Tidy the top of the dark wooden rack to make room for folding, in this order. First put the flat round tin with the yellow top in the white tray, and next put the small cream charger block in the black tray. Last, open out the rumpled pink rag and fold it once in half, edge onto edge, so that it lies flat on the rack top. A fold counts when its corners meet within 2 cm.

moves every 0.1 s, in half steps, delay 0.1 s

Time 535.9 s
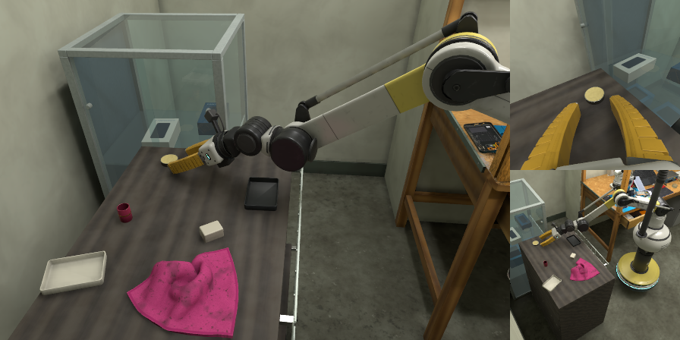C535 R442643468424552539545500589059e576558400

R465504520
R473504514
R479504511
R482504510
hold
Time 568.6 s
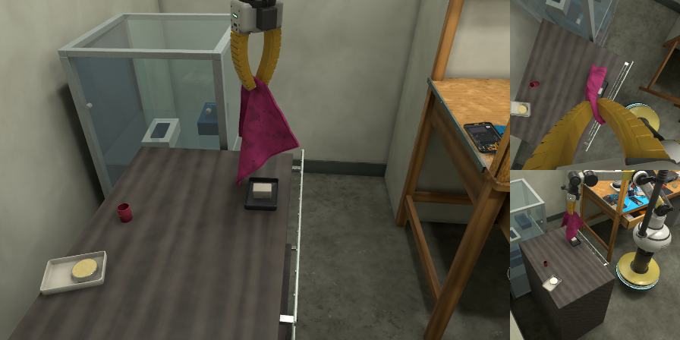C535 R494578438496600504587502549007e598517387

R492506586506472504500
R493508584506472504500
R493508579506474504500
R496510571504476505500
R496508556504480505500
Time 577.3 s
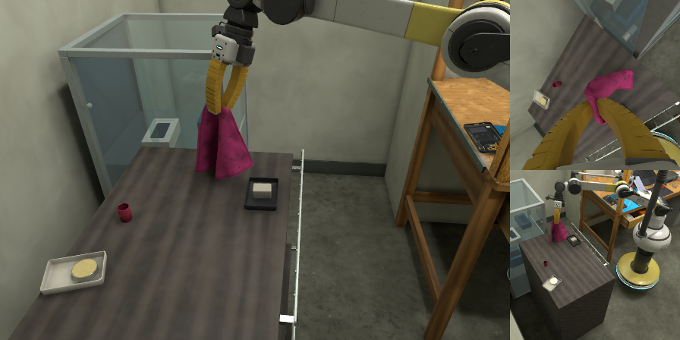C535 R471603452470593478563536569007e584547406

R456560428509502496500
R456558423514502496500
R458558422515502495500
R457558427515502495500
R454560430513500494500
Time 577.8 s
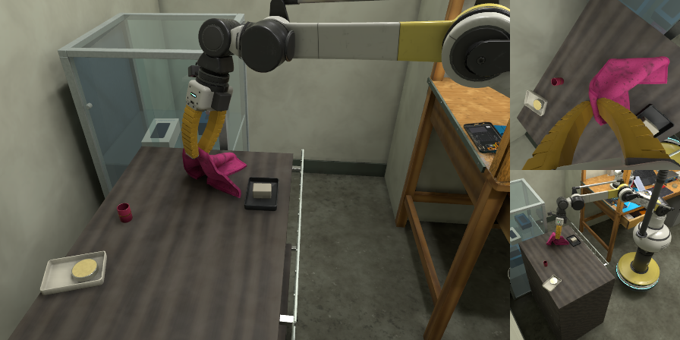C535 R459619433472595488565528570007e579546396

R449562433509500500500
R447564438503498507500
R445566443497496512500
R446564451495494513500
R455552463494496511500
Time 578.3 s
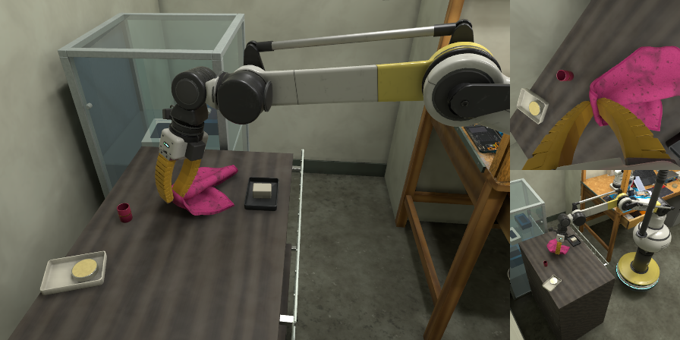C535 R446636416469594491563528572007e571558388

R468536472496496511500
R485518485
hold
hold
hold
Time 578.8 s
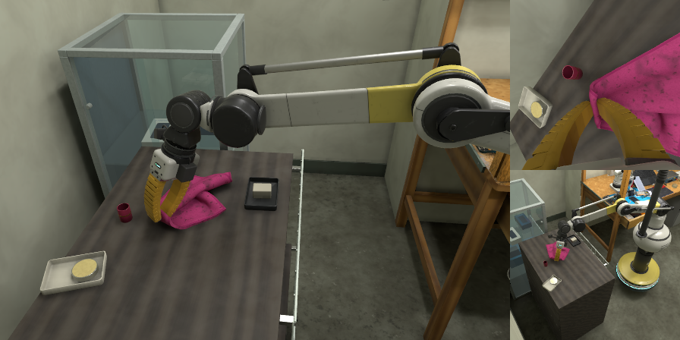C535 R440642411464592488560533573007e569566386

hold
R500500500500500500540
R500500500500500500540
R500500500500500500540
R500500500500500500540
R500500500500500500540
R500500500500500500524
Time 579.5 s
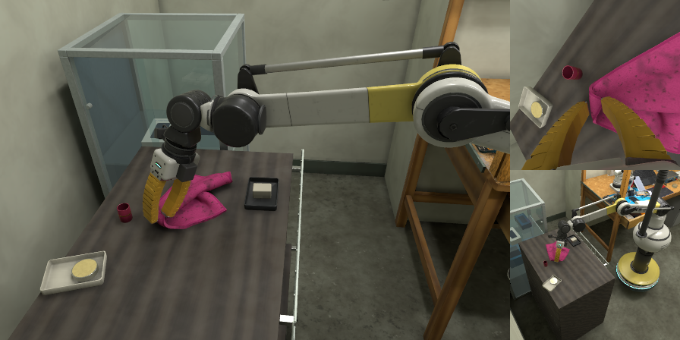C535 R440642411463592488560533573039e569566386

hold
hold
R500496500499502498500
R503476501499510494500
R509456500498522490500
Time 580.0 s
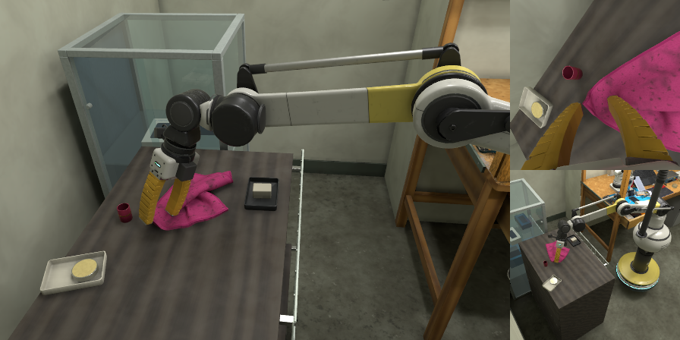C535 R440642411464593488561533572051e569566386

R523446503498536486500
R536452508498546481500
R546472515497550477500
R554490520496554476500
R561502524496556476500
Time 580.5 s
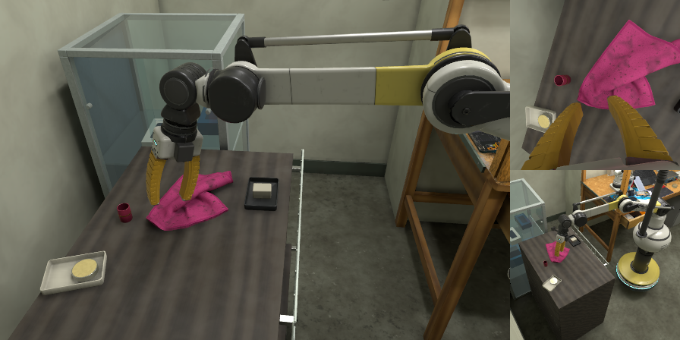C535 R447631413475597496585524548051e570559384

R561504524497556477500
R558504523497552477500
R555504522497550477500
R544504516496538482500
R532504512499528487500
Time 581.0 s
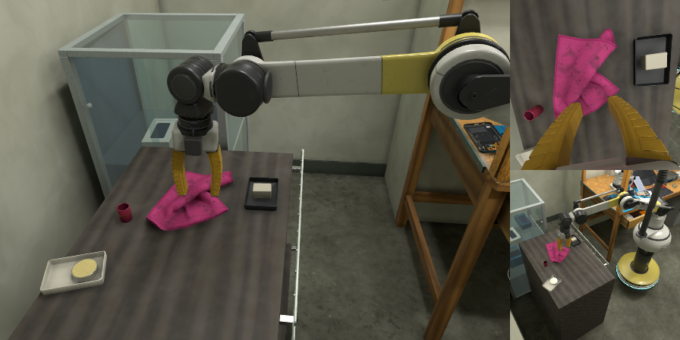C535 R464632419495600500600505497051e572554385

R516502506499514492500
hold
hold
R494500507505488502512
R485502515511476504500
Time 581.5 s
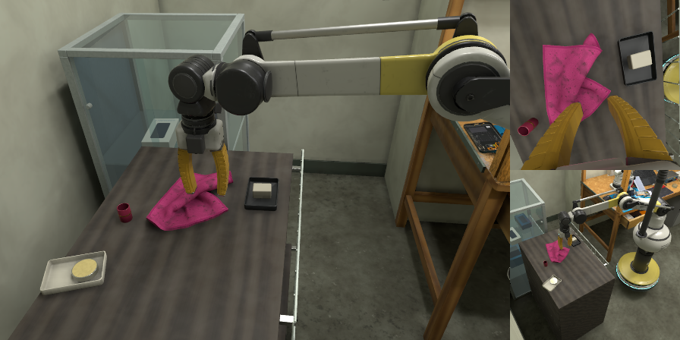C535 R466632421500600500599500489051e572555387

R476502526516462506500
R470502532519452509500
R468502536523446512500
R466502537524444511500
R466502537524444511500
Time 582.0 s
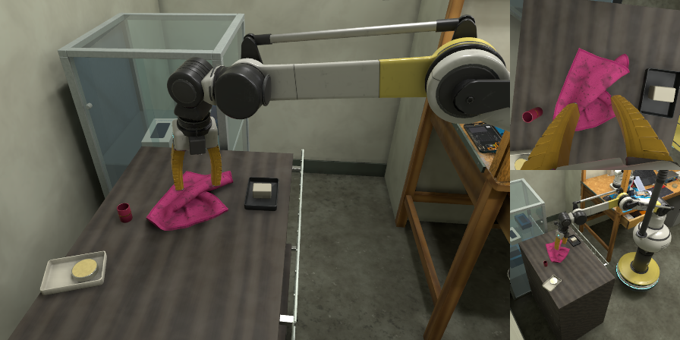C535 R460633427491599512597506524063e571556386

R468502536523444512500
R467502534523444512500
R467504534523444512500
R468514531522450510500
R470526531519458509500
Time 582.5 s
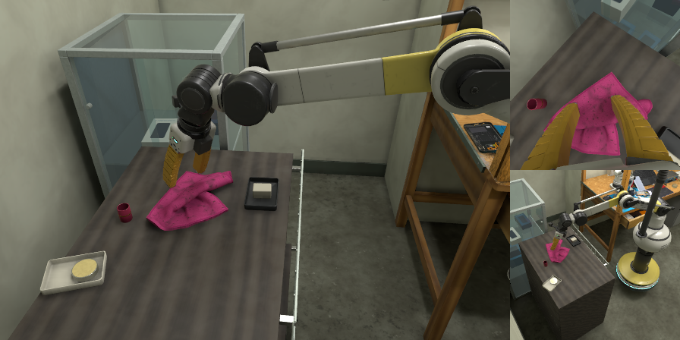C535 R450634437471593523568503573063e573553387

R474542525511474506500
R479552518
R485544511
R492532506
R496516502
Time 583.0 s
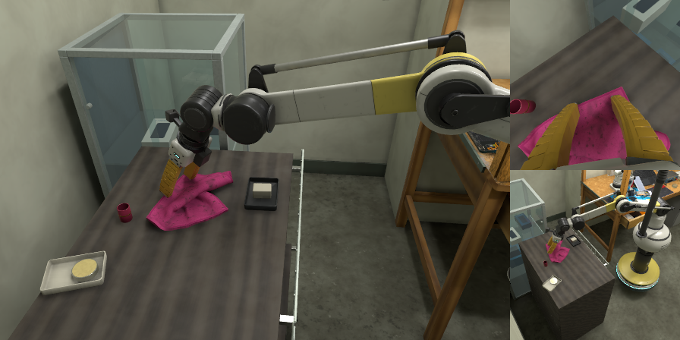C535 R445644443464590524556500583063e571562390

hold
R498504501500500500497
R500502500500500500509
hold
hold
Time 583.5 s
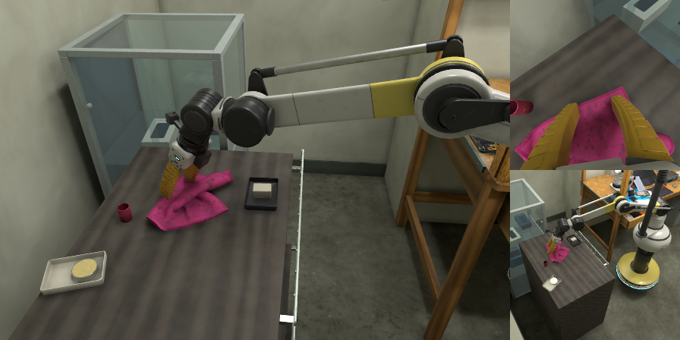C535 R445645443464590524556500583063e570564390

hold
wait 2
R489502505502486506500
R479502511505470511500
R474502516506462515500
R474502516506462515500
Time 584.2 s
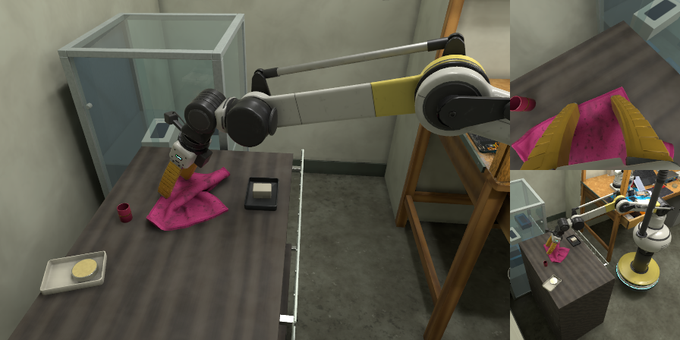C535 R442645444456587521544500590063e571564391

R473502514505462517500
R473502514504462518500
R476502515503462516500
R478502514502466514500
R486502508500480511500
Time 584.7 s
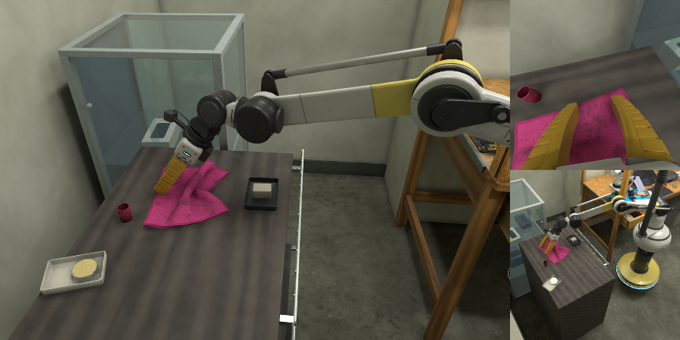C535 R435645447440580507511500599063e572568397

R494502502500492504500
R498502501
hold
hold
R509484500499496494490
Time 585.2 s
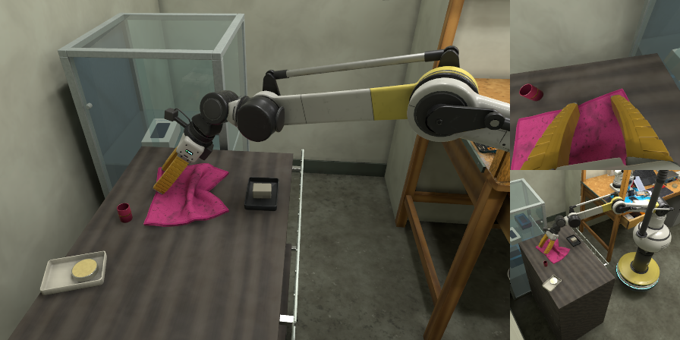C535 R434645448437578503505500600063e573572399

R521464498501488487500
R536448489503476481500
R549446477507464475490
R555462465514448472500
R553484457520434472500
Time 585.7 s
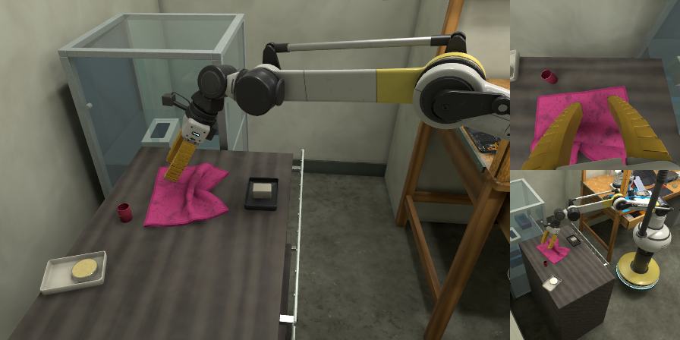C535 R441635446448585496488498599051e574566400

R555496450522426471500
R558498447522426471500
R559498444522426471500
R558500447522428471500
R555500450520430472500
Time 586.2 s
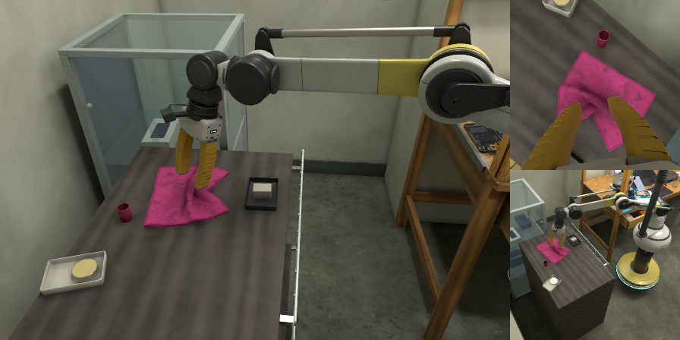C535 R456633433476597490430490571051e573561395

R549500452519436474500
R541500463516448478500
R528500475513464484500
R514500487505482491500
hold
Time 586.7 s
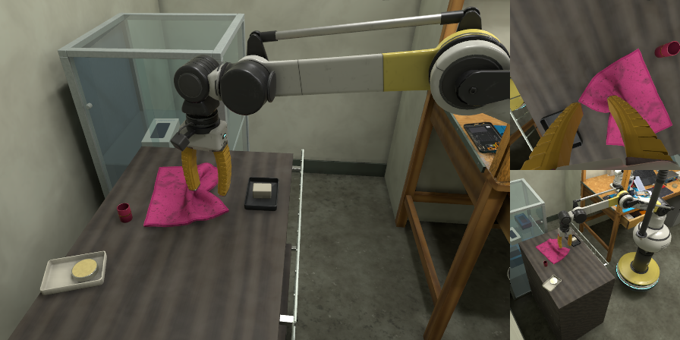C535 R467633423498600499404498527051e573553388

hold
R500500500499500498500
hold
hold
R500524500
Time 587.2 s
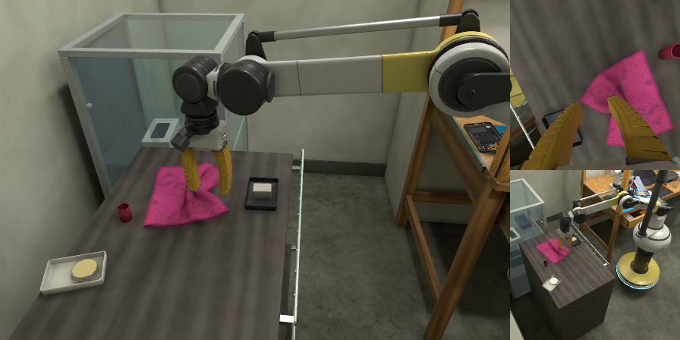C535 R468633422500600500403500524051e572554387

R502544499
R500552500
R503548501
R501540502
R500530500
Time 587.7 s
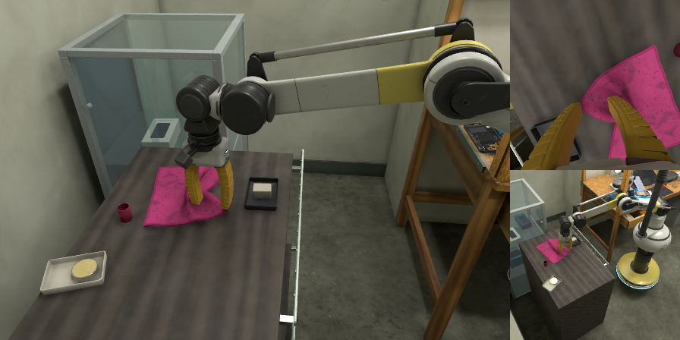C535 R468643422500600500403500524051e571557388

R500516500
hold
R500506500
hold
R500506500502500499490
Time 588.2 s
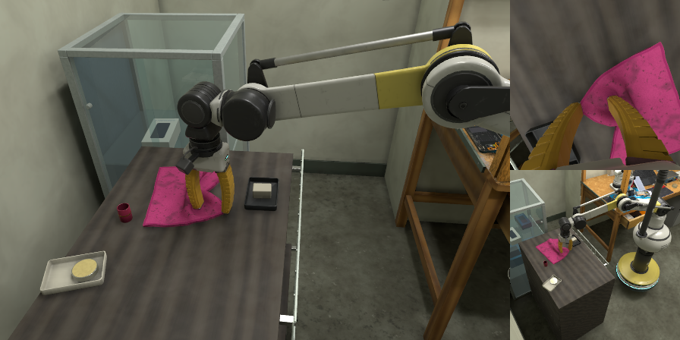C535 R468646422500600500403500524050e571559388

R500506500502500499490
R500506500500500500490
hold
R500506500500500500490
R500506500500500500490
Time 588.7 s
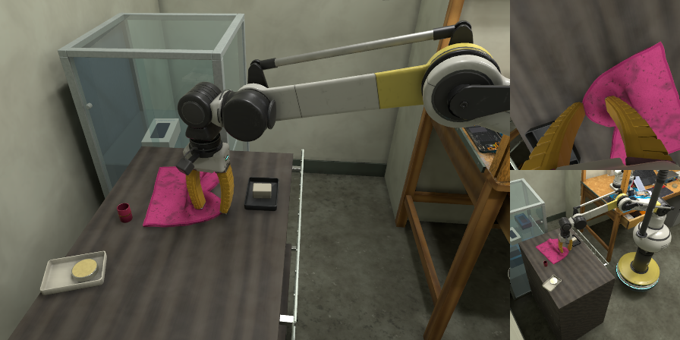C535 R468646422500600500403500524042e571558388

R500506500499500498490
R500506500499500498490
hold
R500504500500500500490
R497504499500500500490
